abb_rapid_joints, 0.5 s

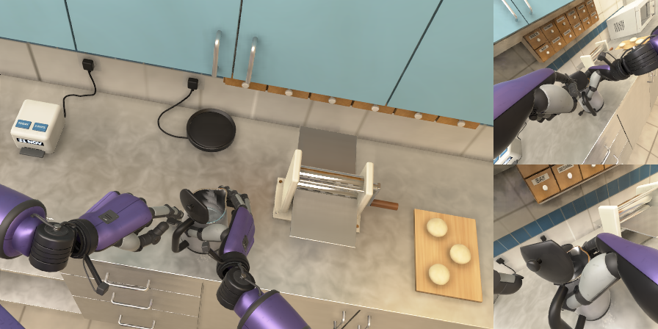R joints 71 81 -79 132 21 -42 139, 755 -377 1034, 50 69 -53, 81 -59 0, 150, tips 26 -5 218, 37 169 219, 7 172 219, -22 172 213, -48 164 188. L joints 104 4 -80 114 55 -82 85, 569 -244 1160, 13 -22 -97, -85 47 -22, 0, tips 57 -137 165, 50 -193 213, 9 -71 112, -17 -66 103, -38 -65 96. Torso joints 428. Camera -3 -451 2565, 53 -2 -85, 14 -98 11
T_ROB_R: MoveAbsJ [71.2,80.7,-78.7,132.1,20.7,-42.1,139.5], vmax, fine, tool0;
T_ROB_R: g_MoveTo 149.8;
T_ROB_R: Set_thumb [26.4,-5.5,217.7];
T_ROB_R: Set_index [36.7,169.2,219.4];
T_ROB_R: Set_middle [7.0,171.9,219.2];
T_ROB_R: Set_ring [-21.8,172.5,212.7];
T_ROB_R: Set_little [-47.7,164.2,188.1];
T_ROB_L: MoveAbsJ [104.1,4.3,-79.7,113.6,55.2,-81.9,84.7], vmax, fine, tool0;
T_ROB_L: g_MoveTo 0.0;
T_ROB_L: Set_thumb [57.4,-136.6,165.4];
T_ROB_L: Set_index [50.1,-192.7,212.7];
T_ROB_L: Set_middle [9.5,-70.6,111.5];
T_ROB_L: Set_ring [-17.2,-66.0,102.5];
T_ROB_L: Set_little [-38.5,-65.4,95.5];
Set_torso [427.9];

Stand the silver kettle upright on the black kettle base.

T_ROB_R: MoveAbsJ [70.8,80.7,-78.6,133.2,19.7,-43.2,140.4], vmax, fine, tool0;
T_ROB_R: g_MoveTo 112.7;
T_ROB_R: Set_thumb [26.5,5.5,217.6];
T_ROB_R: Set_index [36.7,144.5,219.4];
T_ROB_R: Set_middle [7.1,147.2,219.2];
T_ROB_R: Set_ring [-21.7,147.7,212.7];
T_ROB_R: Set_little [-48.1,155.6,191.7];
T_ROB_L: MoveAbsJ [103.6,3.6,-80.1,111.7,54.4,-80.9,83.8], vmax, fine, tool0;
T_ROB_L: Set_thumb [57.3,-137.0,165.3];
T_ROB_L: Set_middle [9.5,-70.3,111.4];
T_ROB_L: Set_ring [-17.6,-65.8,103.3];
T_ROB_L: Set_little [-38.2,-66.2,96.1];
